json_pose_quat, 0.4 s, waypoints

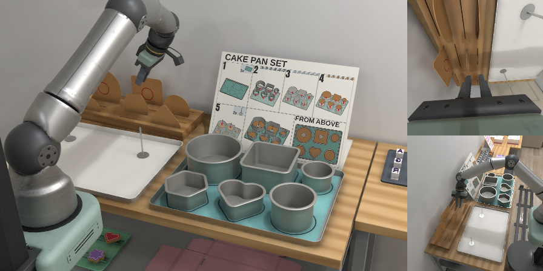R 685 82 1016, 2 48 -88, -100 3 -1, 18. Base. Camera -776 -733 1736, 81 33 -49, 37 -93 -3
{"arm": {"position": [0.685, 0.082, 1.016], "rotation": [0.178, -0.676, 0.695, 0.169], "gripper": 0.018}, "base": [0.000, 0.000, 0.000]}

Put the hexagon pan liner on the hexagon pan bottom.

{"arm": {"position": [0.713, 0.105, 0.962], "rotation": [0.190, -0.658, 0.707, 0.178]}}
